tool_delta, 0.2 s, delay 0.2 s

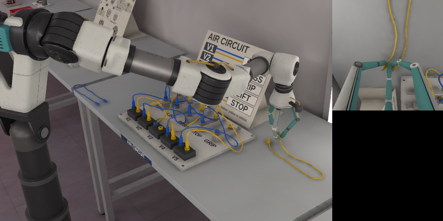R 345 875 1365, 1 99 14, -100 0 4, 4, tips 0 -10 198, 5 5 197, -2 7 197. Base. Camera 902, -3 48 88, 100 7 0

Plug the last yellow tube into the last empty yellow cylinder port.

R496500473500500500510t500519493i482488491m517484490 B500500500
